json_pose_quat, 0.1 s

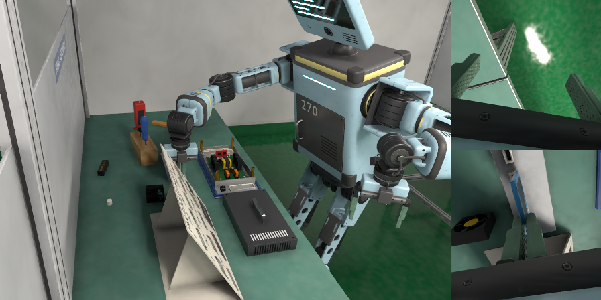R 597 -104 84, 0 1 -100, -97 24 0, 4. L 262 452 184, 1 1 -100, -74 68 0, 110. Base. Camera 1048 971 806, -45 -76 -46, -88 48 6
{"right": {"position": [0.597, -0.104, 0.084], "rotation": [0.002, -0.616, 0.788, 0.004], "gripper": 0.004}, "left": {"position": [0.262, 0.452, 0.184], "rotation": [0.005, -0.402, 0.916, 0.002], "gripper": 0.110}, "base": [0.000, 0.000, 0.000]}

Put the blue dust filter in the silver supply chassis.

{"right": {"position": [0.568, -0.128, 0.105], "rotation": [0.002, -0.548, 0.836, 0.004], "gripper": 0.000}, "left": {"position": [0.262, 0.451, 0.184]}}
